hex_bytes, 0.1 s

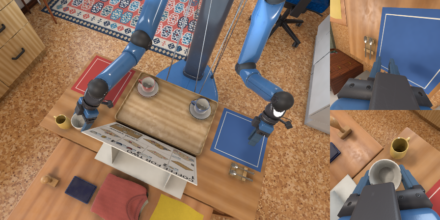R -317 856 325, -49 82 -30, -52 0 85, 78. L 450 838 248, -20 87 -45, 35 50 79, 24. Base. Camera 926, 6 91 42, 100 -7 0

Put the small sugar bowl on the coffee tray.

79486C75C86381A765461800800800800800800BF2800800800
